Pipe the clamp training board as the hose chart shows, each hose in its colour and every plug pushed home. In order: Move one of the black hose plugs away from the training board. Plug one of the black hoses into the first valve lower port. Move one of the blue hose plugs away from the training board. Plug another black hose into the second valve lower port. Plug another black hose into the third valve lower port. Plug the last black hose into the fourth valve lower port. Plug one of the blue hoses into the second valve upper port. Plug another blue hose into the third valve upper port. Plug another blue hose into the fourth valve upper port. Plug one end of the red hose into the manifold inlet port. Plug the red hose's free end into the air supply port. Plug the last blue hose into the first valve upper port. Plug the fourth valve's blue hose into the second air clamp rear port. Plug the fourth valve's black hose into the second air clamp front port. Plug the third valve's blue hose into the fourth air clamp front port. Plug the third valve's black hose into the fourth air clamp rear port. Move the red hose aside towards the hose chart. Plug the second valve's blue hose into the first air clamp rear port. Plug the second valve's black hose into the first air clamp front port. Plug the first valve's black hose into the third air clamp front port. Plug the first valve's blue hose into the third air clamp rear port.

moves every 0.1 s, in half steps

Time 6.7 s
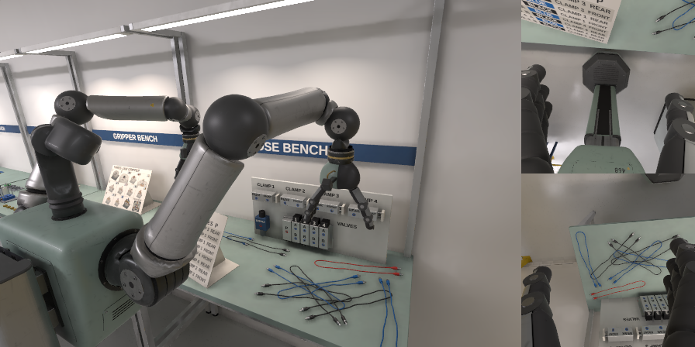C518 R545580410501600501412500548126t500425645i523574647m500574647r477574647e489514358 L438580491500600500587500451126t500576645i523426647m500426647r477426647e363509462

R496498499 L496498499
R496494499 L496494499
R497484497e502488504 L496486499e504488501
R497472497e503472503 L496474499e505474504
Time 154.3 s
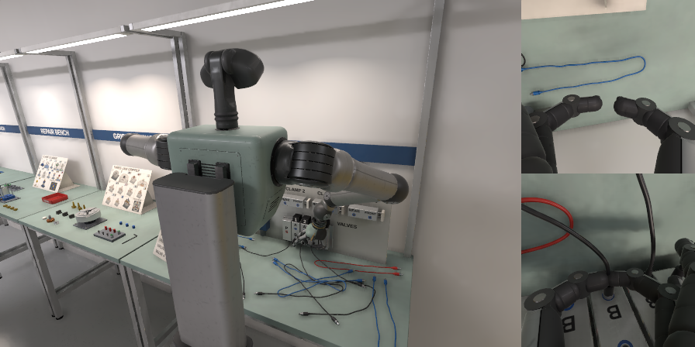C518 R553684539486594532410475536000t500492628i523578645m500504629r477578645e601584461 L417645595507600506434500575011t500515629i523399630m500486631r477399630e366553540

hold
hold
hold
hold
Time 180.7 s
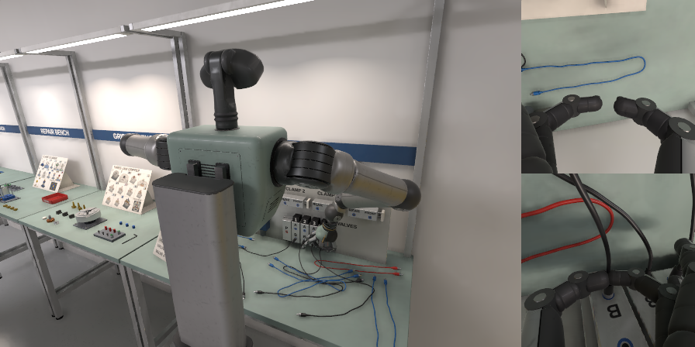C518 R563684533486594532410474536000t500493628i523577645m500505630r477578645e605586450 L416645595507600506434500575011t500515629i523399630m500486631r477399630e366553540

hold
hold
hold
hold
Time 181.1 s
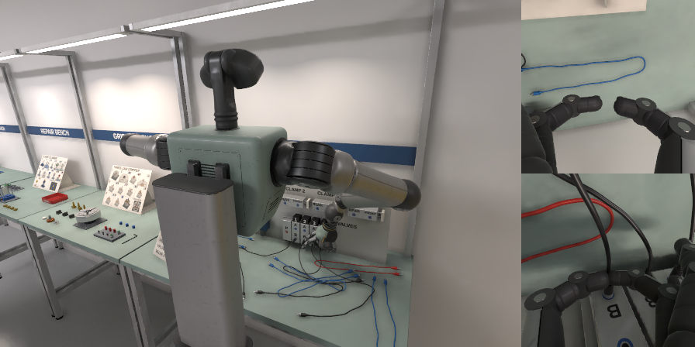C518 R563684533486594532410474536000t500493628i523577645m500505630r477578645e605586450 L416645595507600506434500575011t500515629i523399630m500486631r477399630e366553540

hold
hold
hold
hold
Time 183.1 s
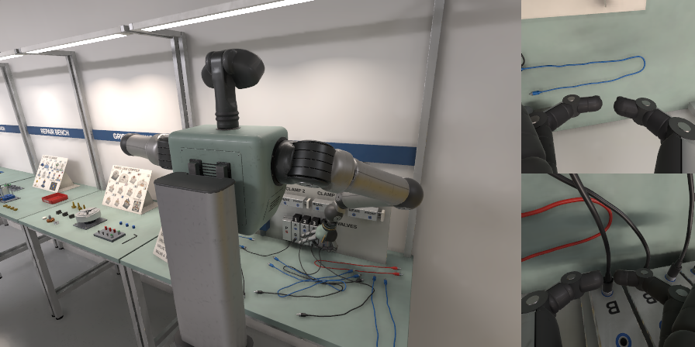C518 R563683532487593533410474536011t500485629i523601630m500514630r477600631e606584449 L416645596507600505434500575011t500515629i523399630m500486631r477399630e365553539

Rt500498500m500501500
R500498496r500504496
R496488489t500501500m500499500r500504496
R492478481
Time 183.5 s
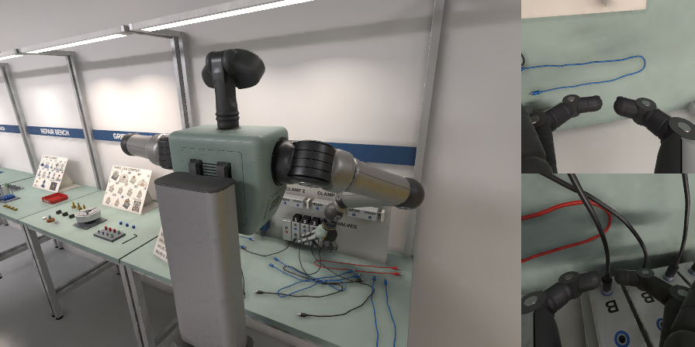C518 R562681531487593533410474536012t500484629i523603629m500514630r477599632e607584448 L417645596507600505434500575011t500515629i523399630m500486631r477399630e365553539

R488464474
R483456468500498500500
R470452466499488498500r500504496
R458454468498478496500
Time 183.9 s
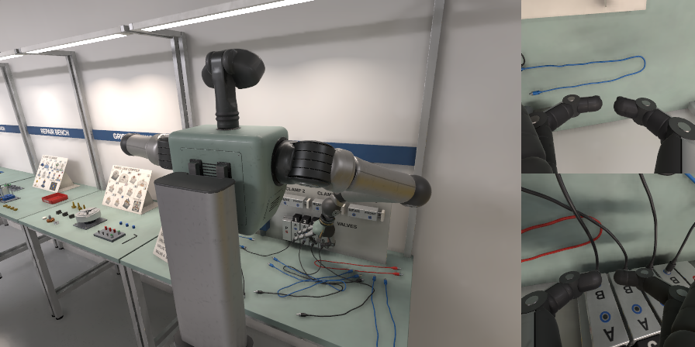C518 R557672525486594532408475530011t500484629i523603629m500513630r477598633e609580445 L417645596507600505434500575011t500515629i523399630m500486631r477399630e365553539

R455468484498470496500
R458486498498466496500r500504496
R460498506499466494500
R462502509499466494500
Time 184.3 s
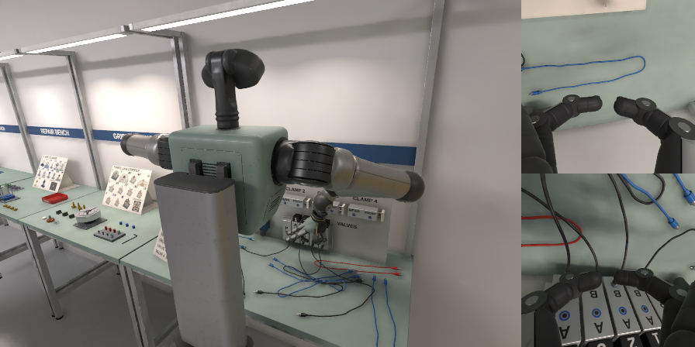C518 R547669525482595527402479507011t500484629i523603629m500513630r477598633e608579451 L417645596507600505434500575011t500515629i523399630m500486631r477399630e365553539

R465504507500464496500
R464504506500464496500r500504496
R466506505502466495500e482496542
R467504506502466495500
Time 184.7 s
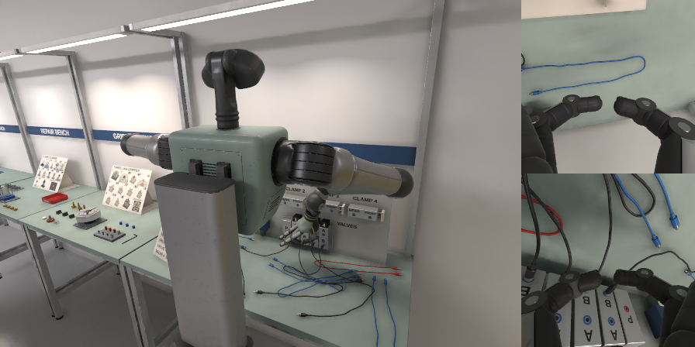C518 R539671527479595522403483480011t500484629i523603629m500513630r477598633e604579459 L417645596507600505434500575011t500515629i523399630m500486631r477399630e365553539

R469504506502464495500
R470504503503464494500r500504496
R470504500503466494500
R470502500502466495500
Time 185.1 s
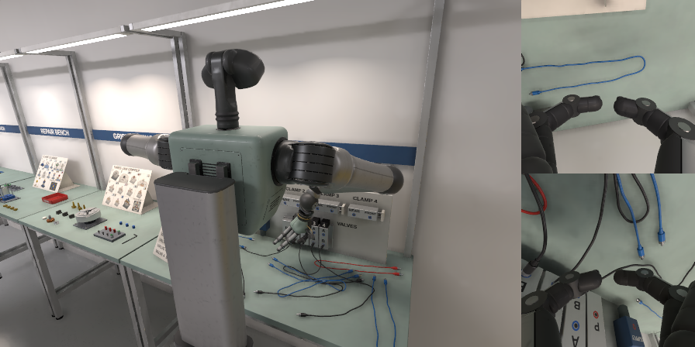C518 R532672528478596518412488455011t500484629i523603629m500513630r477598634e600579467 L417645596507600505434500575011t500515629i523399630m500486631r477399630e365553539

R469500501502464495500
R468498499504464495500r500504496
R468496499504466495500
R468492499503466496500
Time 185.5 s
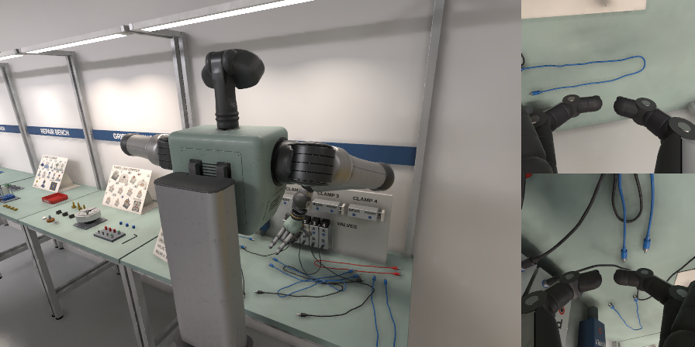C518 R526672528478596515425492435011t500484629i523603629m500513630r477597634e596578473 L417645596507600505434500575011t500515629i523399630m500486631r477399630e365553539

R468490499502464499500
R466490500502464499500r500504496
R466492500502466499500
R466498500502466499500
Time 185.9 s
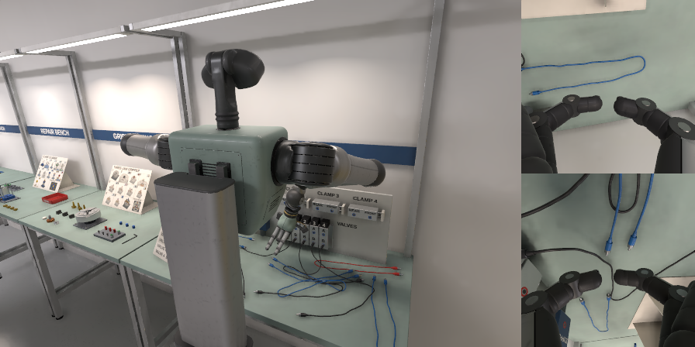C518 R517670529475596509448494415011t500484629i523603629m500513630r477597634e591577480 L417645596507600505434500575011t500515629i523399630m500486631r477399630e365553539

R468516499502466499500
R468534499502468499500r500504497e465508528
R481552499501480502500e470520516
R493560499
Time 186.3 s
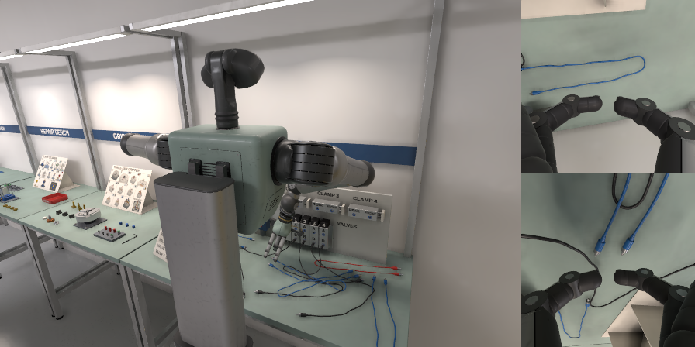C518 R512679529474596504465495407011t500484629i523603629m500513630r477599633e584579485 L416645596507600505434500575011t500515629i523399630m500486631r477399630e365553539

R500554496r500504496
R500538496
R501518497r500504497
R501504497r500502498
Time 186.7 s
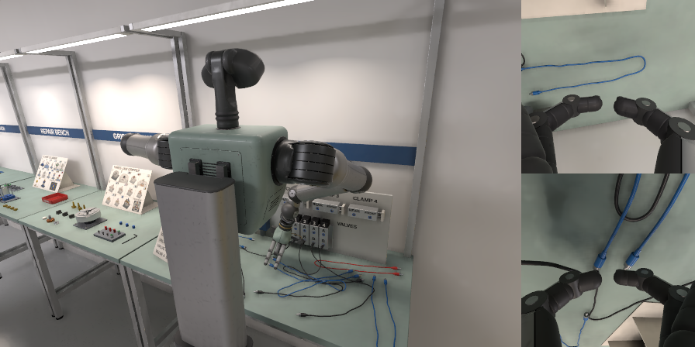C518 R512686529474596504465495407011t500484629i523603629m500513630r477601631e582584484 L417645596507600505434500575011t500515629i523399630m500486631r477399630e365553539

Rr500504497
hold
Rr500501499
hold
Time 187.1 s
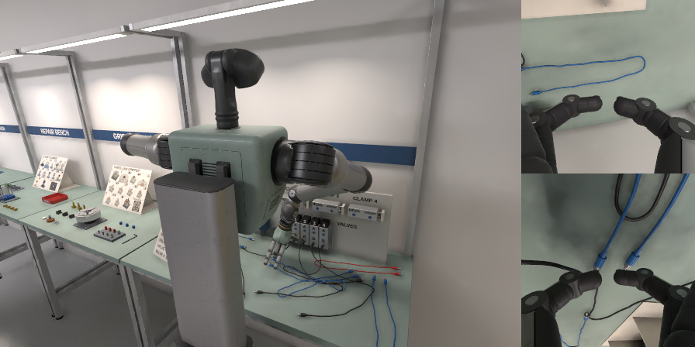C518 R512686529474596505465495407011t500484629i523603629m500513630r477601630e582584484 L417645596507600505434500575011t500515629i523399630m500486631r477399630e365553539

R501508497500502500500r500501499
R498520496500504500500
R495528496500506500500
R495534496500506500500
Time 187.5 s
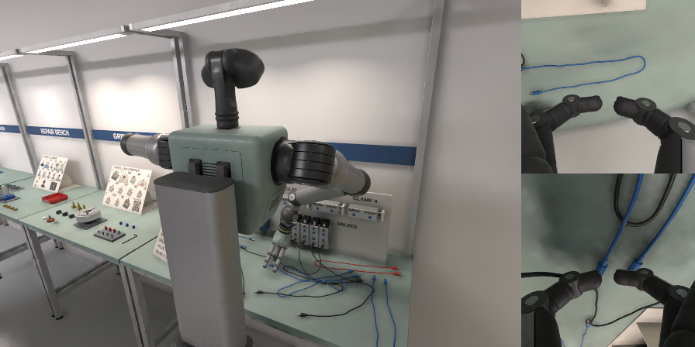C518 R511691529474596505461494408011t500484629i523603629m500513630r477601631e581586484 L417645596507600505434500575011t500515629i523399630m500486631r477399630e365553539

R496532497
R499524498502502499500
R502518495
R501518493
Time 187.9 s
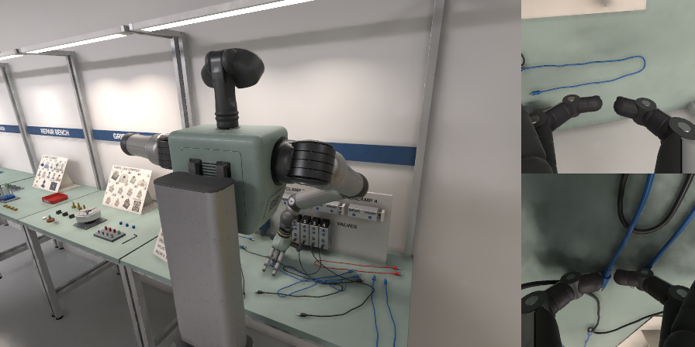C518 R511695530474596507460496408009t500486625i523603629m500513630r477601631e579589483 L417645596507600505434500575011t500515629i523399630m500486631r477399630e365553539

R502518492t500501503m500496500
Rm500495500
R500514488m500495500
R500512487m500499500
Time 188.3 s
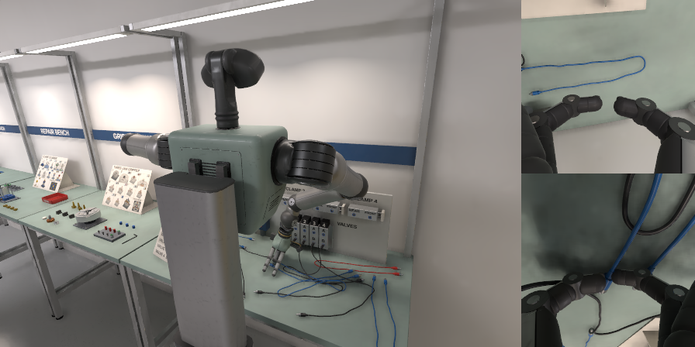C518 R511696531474596507460496408005t500489624i523603629m500511631r477601631e579590483 L417645596507600505434500575011t500515629i523399630m500486631r477399630e365553540

Rm500500499
Rt500499505
hold
Rt500499505
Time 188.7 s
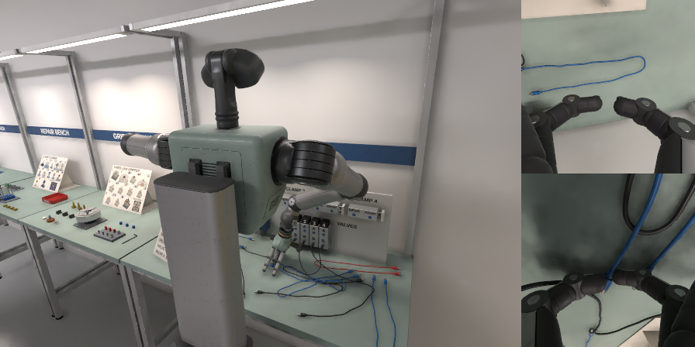C518 R511696531474596507460496408005t500489624i523603629m500512631r477601631e579590483 L417645596507600505434500575011t500515629i523399630m500486631r477399630e365553539

hold
Rt500499505
hold
Rt500495505
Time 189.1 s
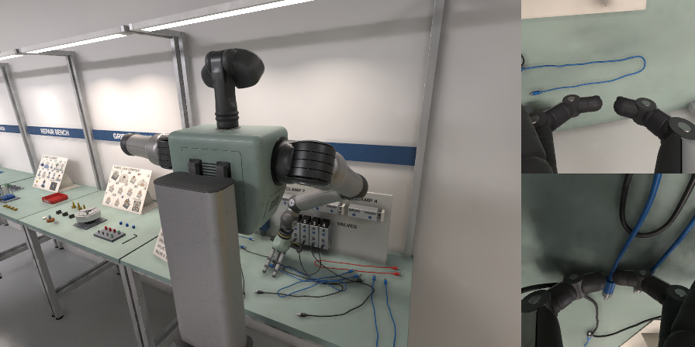C518 R511697530474596506460495408005t500489627i523603629m500511629r477601631e578590483 L417645596507600505434500575011t500515629i523399630m500486631r477399630e365553539

Rt500499501i500498501m500493497r500500499
Ri500497503m500493498r500499501
Rt500501500i500496504m500493498r500498502
Rt500502500i500494505m500494498r500498501
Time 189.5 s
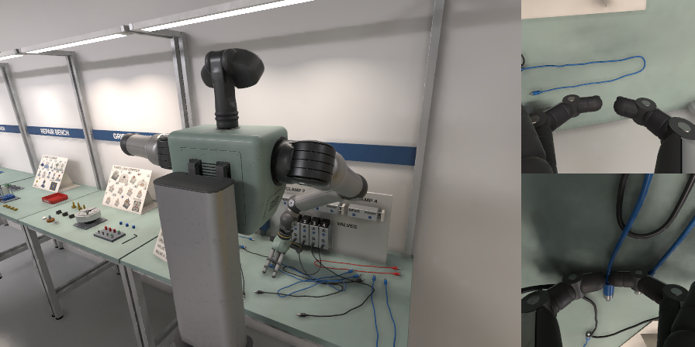C518 R511697529474596506460495408002t500488627i523602630m500507629r477599633e578590483 L417645596507600505434500575011t500515629i523399630m500486631r477399630e365553539

Rt500503499m500493497r500498502
Rt500504499m500493497
Rt500505498i500495504m500492496r500495503
Rt500506498m500492496r500496503
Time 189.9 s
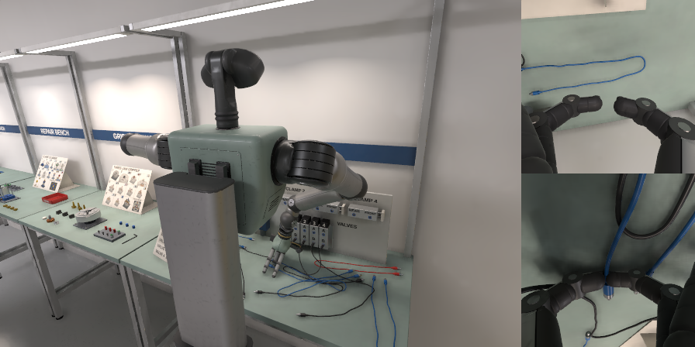C518 R511697529474597505460494408000t500488627i523599632m500505628r477594636e578590483 L417645596507600505434500575011t500515629i523399630m500486631r477399630e365553540

R506502494i500495504m500491496r500496503
R515498485t500507497m500491496r500495503
R525490475t500508496i500495504m500490495r500496502
R537482464t500509495m500490494r500497502
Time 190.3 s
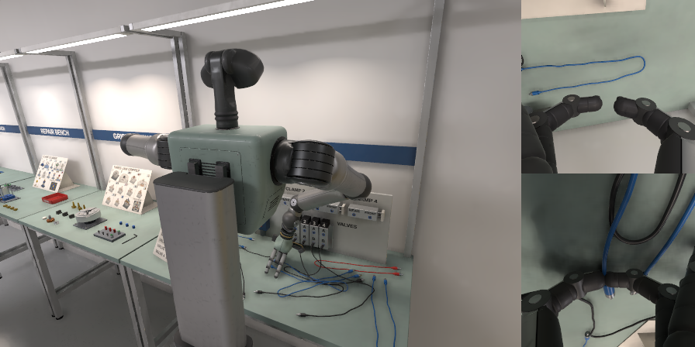C518 R514695526474597505460494409000t500489628i523593637m500503628r477589639e581589482 L416645596507600505434500575011t500515629i523399630m500486631r477399630e365553540

R535458463503498501500t500510495i500498501m500489494r500496503
R522426474504496503500m500488493r500494503e544454485
R511426492504498503500i500499500m500489494r500496503
R504462507507504505500t500510494m500487492r500497502
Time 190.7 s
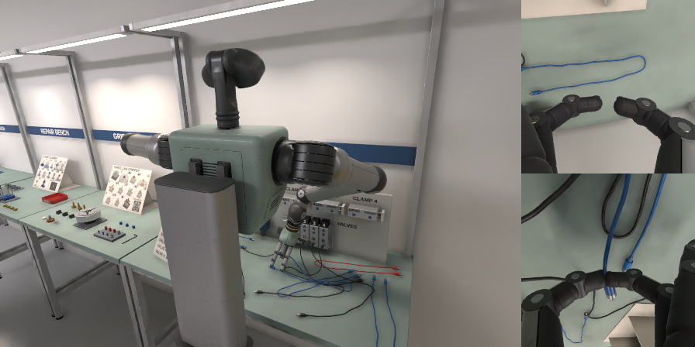C518 R518682522473596508461496408000t500490629i523587641m500503628r477585642e591582477 L417645596507600505434500575011t500515629i523399630m500486631r477399630e365553539

R503490514506514506500t500511493i500502499m500486491r500497502
R508498511502526504500t500509495i500503498m500489494r500499500
R513496507499534503500t500506497i500503498m500493497
R512494505498536501500r500499500
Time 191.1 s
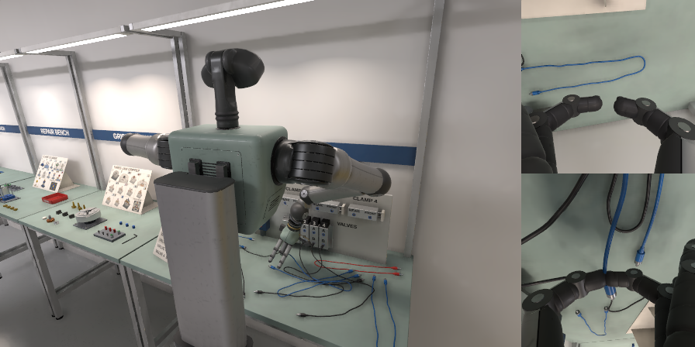C518 R520682525473595515443496418000t500490630i523586642m500503629r477583643e593583473 L417645596507600505434500575011t500515629i523399630m500486631r477399630e365553539

R512492505497536499500r500497501
R511492503496536500500r500496502
R511492503496536502500m500492496r500496502
R514492504496536502500t500507495m500491495
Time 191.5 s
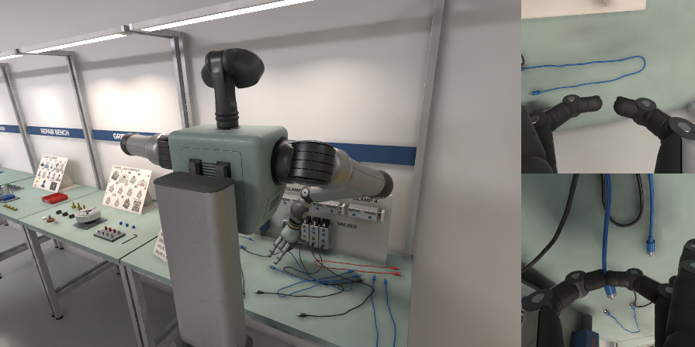C518 R523680527477595519423494437000t500490630i523586642m500503629r477579645e594584471 L417645596507600505434500575011t500515629i523399630m500486631r477399630e365553539

R514492504496536500500t500507496m500492496
R513492502496536500500
R511492503498534501500t500507495m500491495
R512490505496536502500m500492495
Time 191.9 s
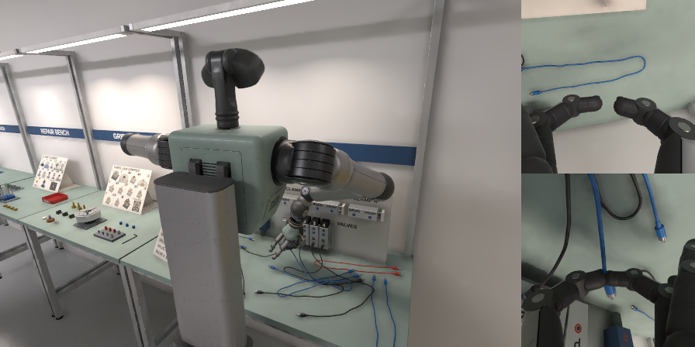C518 R525679528482596522408491461000t500490630i523586642m500503629r477578645e595586470 L417645596507600505434500575011t500515629i523399630m500486631r477399630e365553539

R514492504496536502500e499500503
R514492504496536502500
R514490504496536502500t500508495m500491495
R513490502496534502500t500507496m500492496
